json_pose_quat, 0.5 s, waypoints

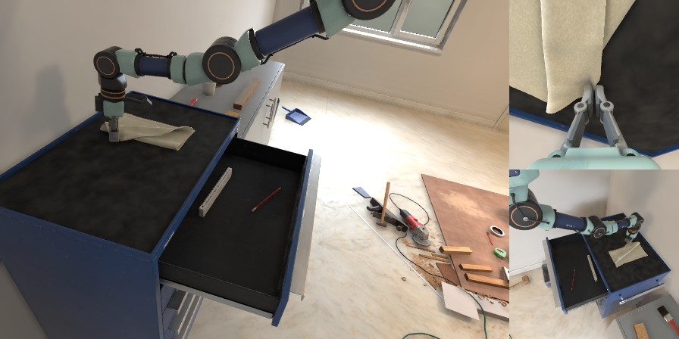R 603 88 978, 9 6 -99, -59 80 0, 3. Camera 60 784 1532, 10 -79 -61, -96 -24 15
{"arm": {"position": [0.603, 0.088, 0.978], "rotation": [0.051, -0.313, 0.948, 0.016], "gripper": 0.003}}

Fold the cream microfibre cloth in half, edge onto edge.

{"arm": {"position": [0.615, 0.040, 1.038], "rotation": [0.099, -0.225, 0.968, 0.049], "gripper": 0.000}}
